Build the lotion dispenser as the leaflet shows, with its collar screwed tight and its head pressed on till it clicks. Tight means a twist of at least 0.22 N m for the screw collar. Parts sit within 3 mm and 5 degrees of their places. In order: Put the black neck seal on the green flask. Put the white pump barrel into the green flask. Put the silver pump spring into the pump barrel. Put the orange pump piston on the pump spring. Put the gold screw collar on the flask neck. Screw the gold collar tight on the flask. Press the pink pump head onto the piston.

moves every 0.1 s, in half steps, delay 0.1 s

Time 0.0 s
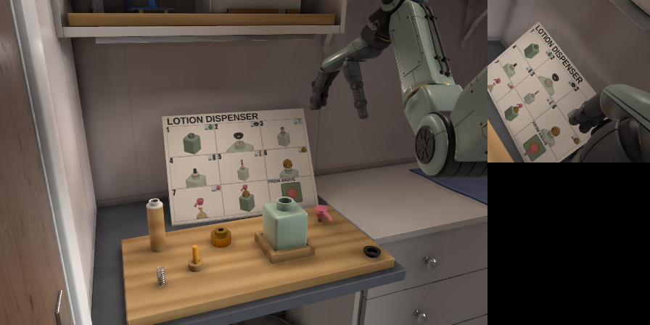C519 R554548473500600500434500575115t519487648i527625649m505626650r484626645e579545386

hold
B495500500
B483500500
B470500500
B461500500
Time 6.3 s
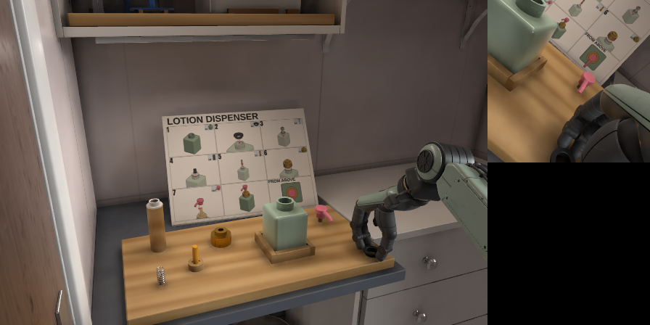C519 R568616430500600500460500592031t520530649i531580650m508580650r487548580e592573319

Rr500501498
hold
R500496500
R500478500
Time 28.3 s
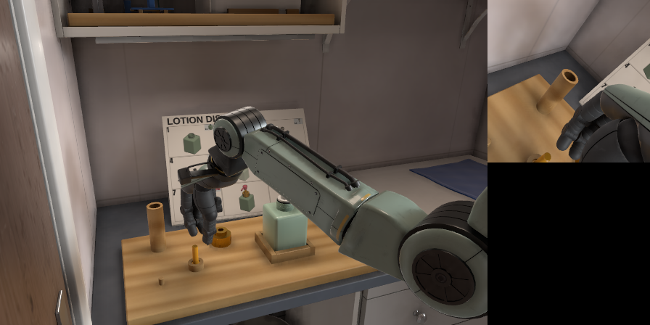C519 R476602418501600499445501584022t520535649i531576650m508577650r487548580e557561336

R495546497
R503526501
hold
R500500500
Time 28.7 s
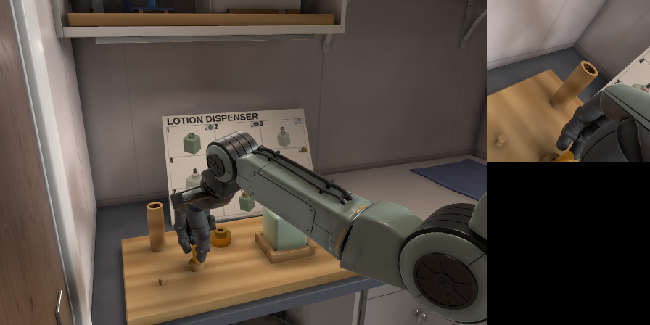C519 R474609417500600500445500584022t520535649i531576650m508577650r487548580e556561335

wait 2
R500500500
R498500501t500502500i500499500m500498500
Rt500505500i500496500m500495500
hold
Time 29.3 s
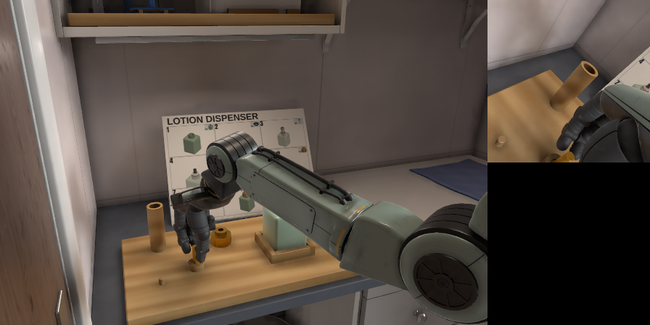C519 R474610417500600500445500584022t520535649i531576650m508577650r487548580e556561335

Rt499505500i500496500m500495500
Rt499505500i500496500m500495500
Ri500496500m500495500
Rt500505500i500496500m500495500
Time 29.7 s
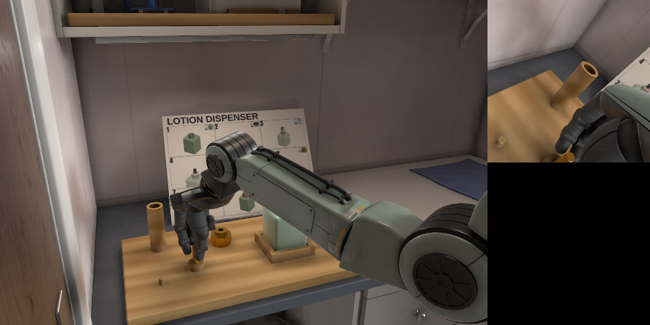C519 R473610417500600500445500584009t519542649i531571650m508569650r487548580e556561335

Rt500505500i500495500m500495500
Rt500501500i500495500m500497500
Ri500497500m500500499
Rt501506498i500499499m499497498r500500499
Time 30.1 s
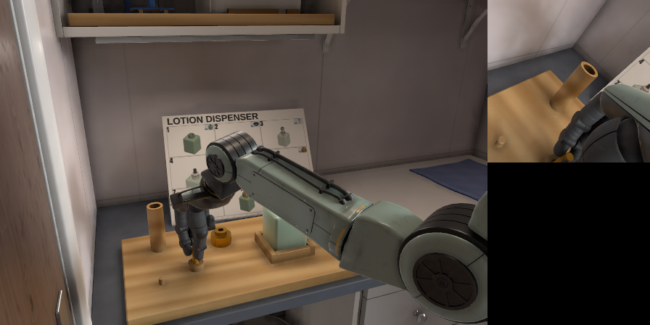C519 R473609417500600500445500584003t519543649i531566650m509566651r487548580e556561335

Ri500501499r500500497
Rt501507498i500500499r500500496
R500496500t500505499i499498500
R500480500i499496499r500501497
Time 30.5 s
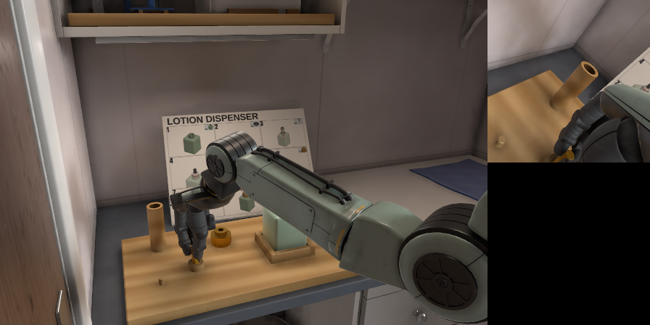C519 R473609417500600500445500584001t520546649i531568650m508565649r487548576e556561335

R504460501
R526444511500496500500
R551436522500492500500
R572436530498490501500
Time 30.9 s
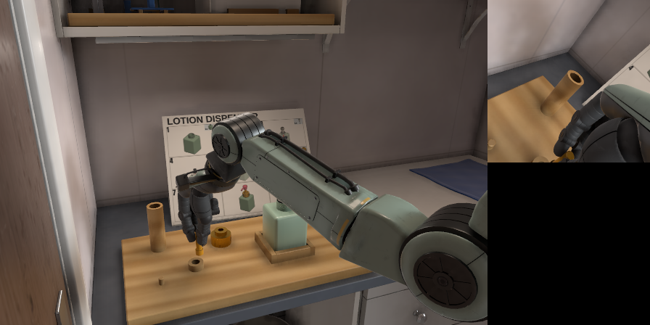C519 R477600418500600501443499582001t519546649i531567650m508565649r487549574e557561335

R584440535498488501500
R587442536498486501500
R587442536500486500500
R587442538500488500500
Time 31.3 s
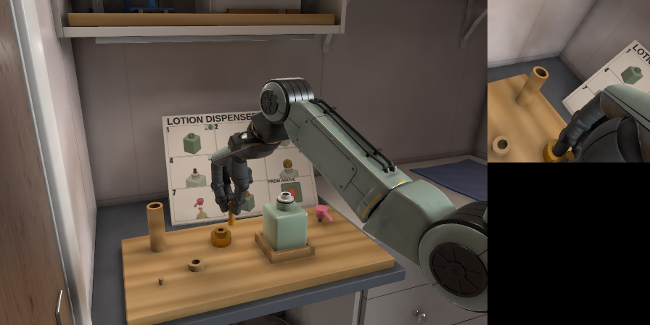C519 R493588425499600500437499578001t519546649i531567650m508565649r487549574e564562339

R587442538497488499500
R587442538497488499500
R583450537500488500500
R565482528500490500500
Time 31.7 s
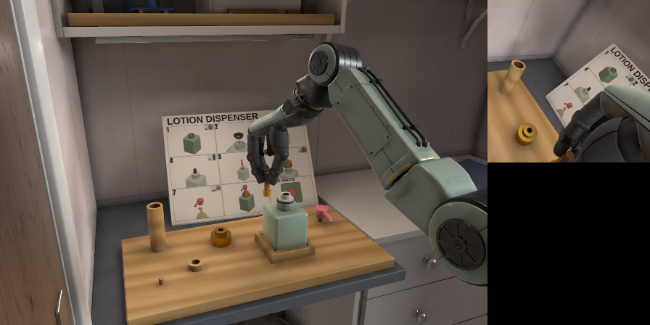C519 R513574434498600500429498571001t519546649i531567650m508565649r487549574e570560347

R543512516497494499500
R519518507
hold
hold
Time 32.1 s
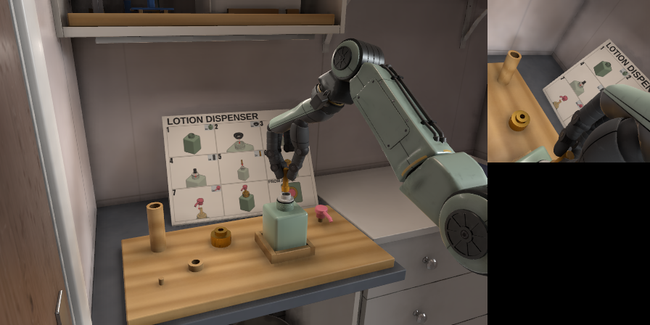C519 R521575437498600500427499568001t519546649i531567650m508565649r487549574e575559350

hold
R502506499
R504514499498500501500
R504522499
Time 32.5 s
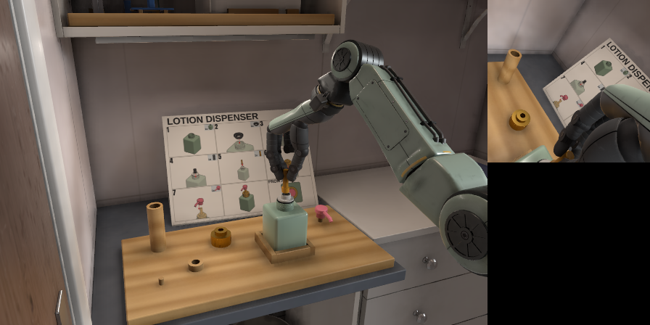C519 R522576437498600499427499568001t519546649i531567650m508565649r487549574e575559350

R500526500
R500518500
hold
hold
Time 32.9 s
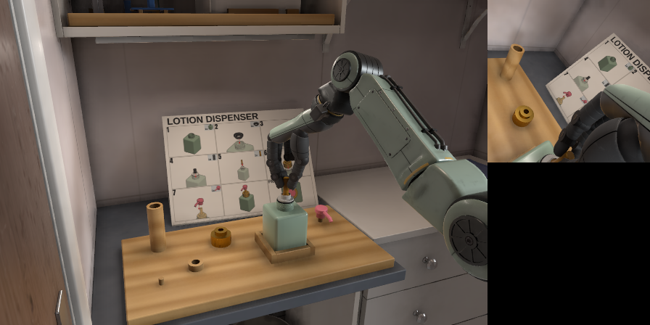C519 R522580437498600499427500568001t519546649i531567650m508565649r487549574e575560348

hold
Rt500503499i499498499m500499500r500500499
Rt500501500i500499500m500499500
R500500500t500499500i500501500m500501500r500500501
Rr500500501
Rt500499500i500501500m500502500
Rt500499500i500501500
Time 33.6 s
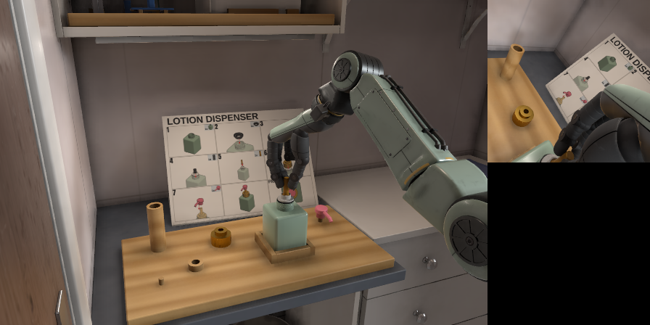C519 R522580437498600499427500568003t519545649i531568650m508566649r487549574e575561348

Rt500497500i500503500m500504500
R500494500t500493500i500508500m500509500r500500501
R500472500t500492500i500509500m500510500r500499503
R496448501500496500500i500505500r500499504
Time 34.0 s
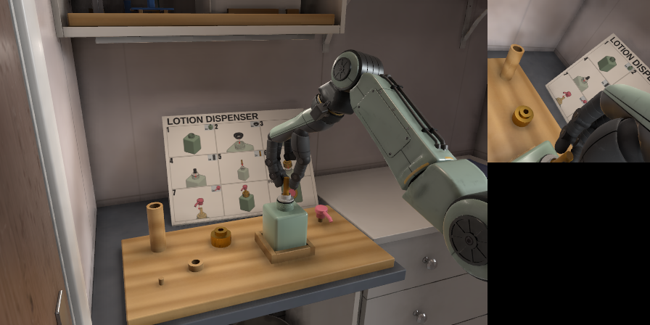C519 R522579437498600499427500568013t519540649i531573650m508572649r487549575e575560348

R478440503500488500500m501503501r500499504
R456452507500478500500
R440498508500470500500t501497500i500503500m500503500
R430542511500466500500t501493500i500506500m500506500
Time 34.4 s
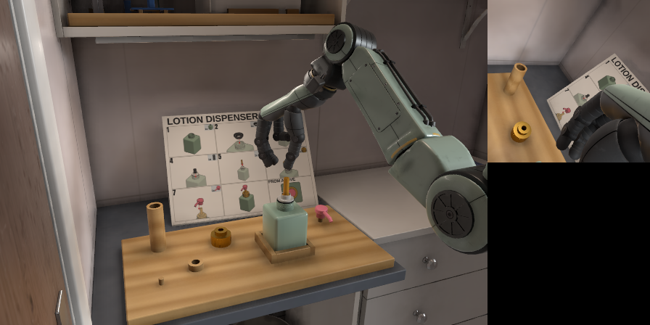C519 R517568437498600499421499561022t519536649i531577650m508577650r487548579e572555355

R428568510500464500500t500490500i500509500m500509500
R428572510502464499500t500489500i500511500m500511500
R433570508503466501500t500489500i500511500m500511500
R440564508503468501500t500492500m500508500
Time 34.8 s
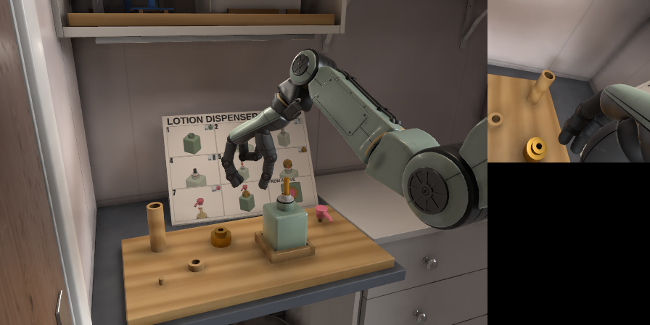C519 R500582440500600498406501535043t519525649i531587650m508587650r487548579e566550360

R448558508503472501500
R456554507503478501500
R460552506503482501500
R468552504503484501500
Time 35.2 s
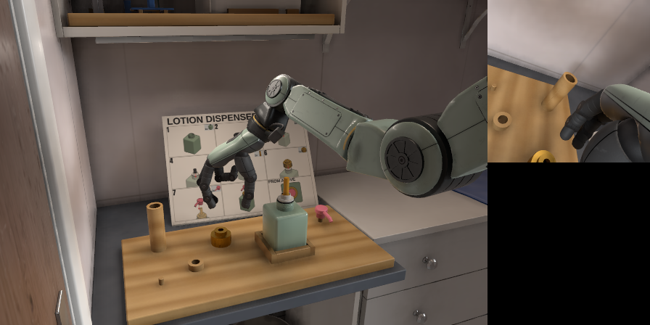C519 R489595442501600499401501515055t519519649i531593650m508593650r487548579e560542366

R480556502503490501500
R490550501501494502500
R496528501
hold
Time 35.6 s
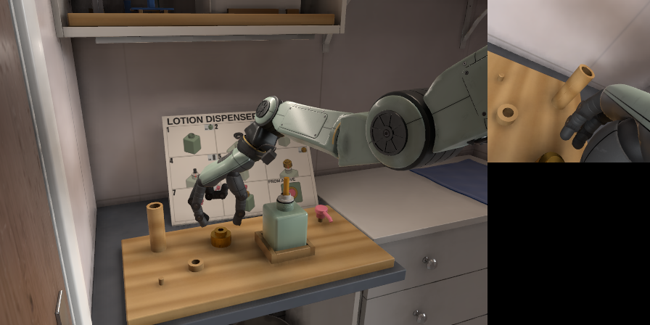C519 R485605442501600499400501508055t519519649i531593650m508594650r487548579e555534370

hold
R502520499503502501500
R500538500
R500546500
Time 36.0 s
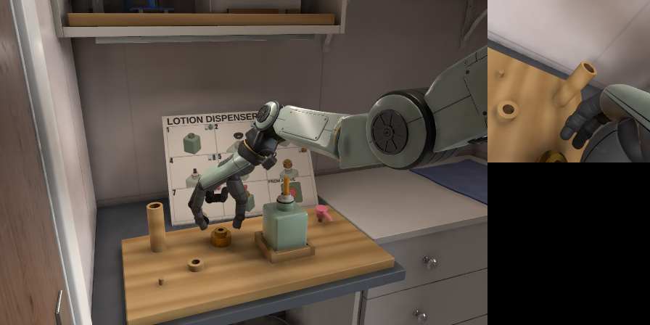C519 R485609442500600500400500508055t519519649i531593650m508594650r487548579e555534371

R499540503
R500526500
hold
hold
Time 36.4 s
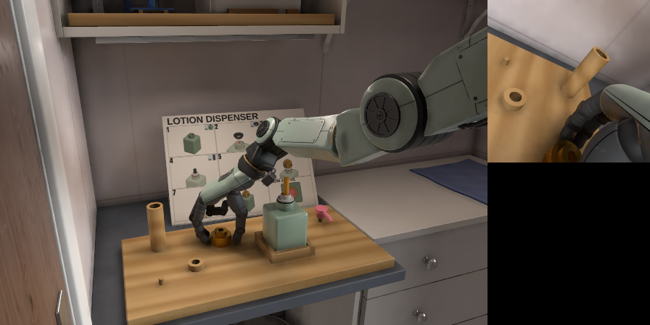C519 R485616442500600500400500509055t519519649i531593650m508594650r487548579e554530373

hold
Rt500504500i499498500m500498500
Rt500507500i499495500m500494500
hold
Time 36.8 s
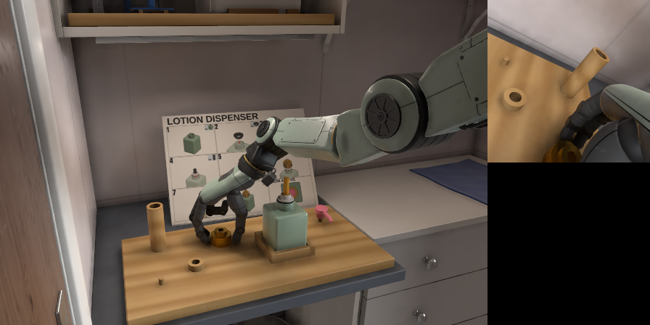C519 R485616442500600500400500509053t519521649i531592650m508593650r487548579e554530373

Rt500505500i500495500m500494500
Rt500505500i500495500m500494500
Rt500501500i500495500m500494500
Rt500502499i500499500m500499499
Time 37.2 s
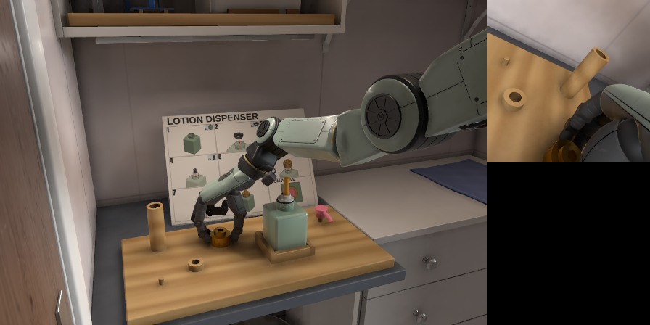C519 R485616442500600500400500509041t519526649i531587650m508586650r487548579e554530373

Rt501507498i500499499m500499498r500501498
Rt501511498i500499499m500498498r500500496
Rt501509498i500497499
Rt500507499r500500497
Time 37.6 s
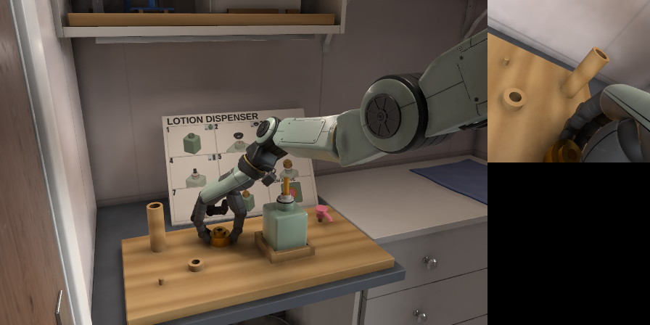C519 R485616442500600500400500509040t520527648i531587650m508586649r487549577e554530373

R500496500m500496499r500500497
R500480500r500500497
R500460500r500501497
R502440499r500501497
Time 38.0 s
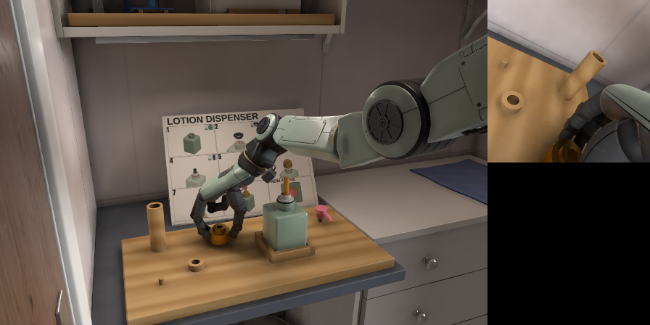C519 R484613442500600500400500509040t519527648i531587650m508586649r487548573e554532372

R502426499
R508418498499498498500t501507499r500501497
R520408496497494499500
R538406495498490501500
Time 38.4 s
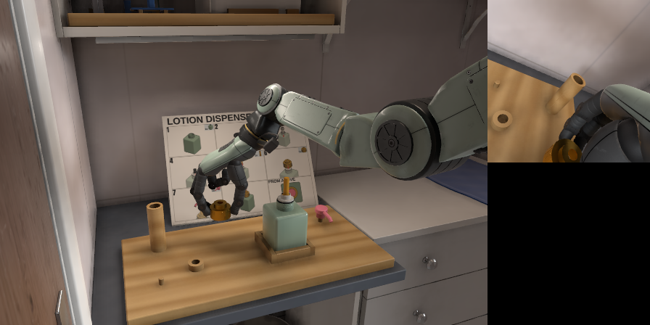C519 R486596442500600501400500507040t519527648i531587650m508586649r487550570e557537369

R561414494498484501500r500501498
R579428490497480499500
R589438489497476499500
R595444489497474499500
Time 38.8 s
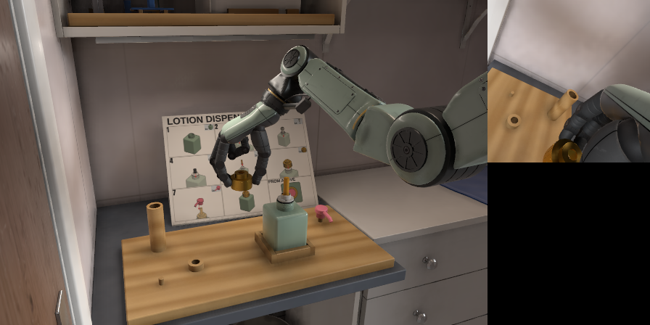C519 R497580440499600501400499497040t520527648i531587650m508586649r487551568e562540369

R597448489497474499500
R585466490496478499500
R560500492496484499500
R534518496497490499500
